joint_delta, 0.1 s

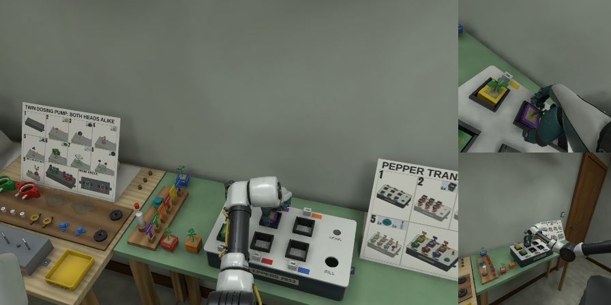R joints 48 5 56 -6 -68 16, 675 -314 112, 0 0 -100, 95 -32 0, 53, tips 15 13 124, 24 81 125, 7 81 125, -10 40 66, -21 39 59. Torso joints 424. Base. Camera -128 -264 997, 78 6 -63, 3 -100 -6

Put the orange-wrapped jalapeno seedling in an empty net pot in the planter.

R505501521502475496501t500500500i500501500m500500500r500500500l500500500 B500500500
